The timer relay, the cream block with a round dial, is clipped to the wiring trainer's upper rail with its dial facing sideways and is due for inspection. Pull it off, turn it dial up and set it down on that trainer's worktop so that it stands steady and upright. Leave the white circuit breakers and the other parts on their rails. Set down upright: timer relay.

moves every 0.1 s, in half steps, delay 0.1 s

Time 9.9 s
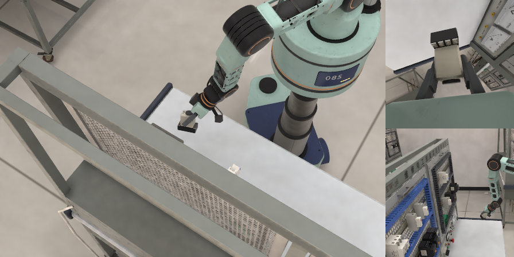C562 R482906471440578483475462411037e532764465

R498616508537472505500
R500604507535470503500
R501586504535470503500
R501572504534470501500
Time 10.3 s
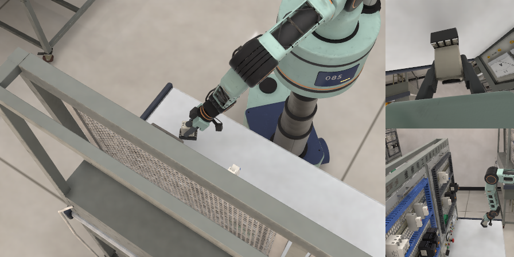C562 R482926473441580490493482402037e537787455

R502554503529476500500
R504540502521482498500
R503528501512490499500
R501520502
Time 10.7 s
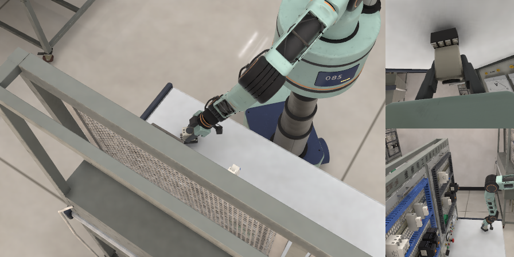C562 R482936473442581495508499400037e543799450

hold
hold
R500504500500500500540
R500504500500500500540
R500504500500500500540
